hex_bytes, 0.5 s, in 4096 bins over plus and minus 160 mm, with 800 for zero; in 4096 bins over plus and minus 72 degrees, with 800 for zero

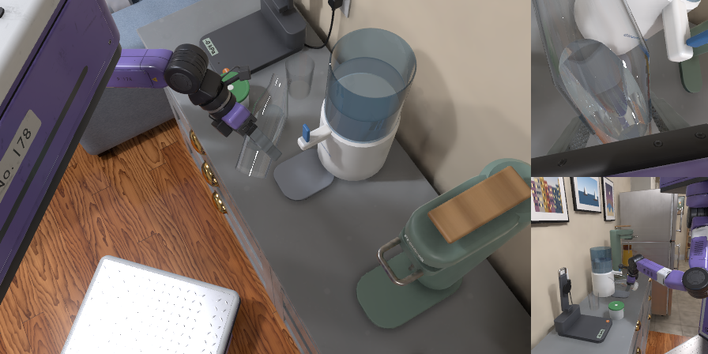R -43 1048 542, 56 78 -28, 50 -59 -64, 75. Camera 1164, -4 91 41, 100 4 0

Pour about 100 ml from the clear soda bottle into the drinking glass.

AC665C7687EB707757692
